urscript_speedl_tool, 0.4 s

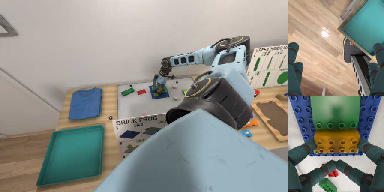R 94 627 510, -23 97 -6, 18 -2 -98, 57, tips 18 -35 130, 19 38 131, -19 6 125, -19 -6 125. L -528 307 -56, 0 100 0, 67 0 74, 112, tips 19 66 131, 19 -66 131, -19 -66 131, -19 66 131. Base. Head -48 55. Camera 677, 0 82 57, 100 0 0

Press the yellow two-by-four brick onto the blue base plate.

speedl(in_tool([0.009, -0.003, 0.015, 0.00, 0.00, 0.00]), a=5) # right
rq_move(158) # right
set_thumb([0.000, 0.000, 0.000]) # right
set_index([0.000, 0.000, 0.000]) # right
set_middle([0.000, 0.000, 0.000]) # right
set_ring([0.000, 0.000, 0.000]) # right
speedl(in_tool([0.000, 0.000, 0.000, 0.00, 0.00, 0.00]), a=5) # left
rq_move(0) # left
set_thumb([0.000, 0.000, 0.000]) # left
set_index([0.000, 0.000, 0.000]) # left
set_middle([0.000, 0.000, 0.000]) # left
set_ring([0.000, 0.000, 0.000]) # left
set_base([0.000, 0.000, 0.000])
set_head([0.00, 0.00])
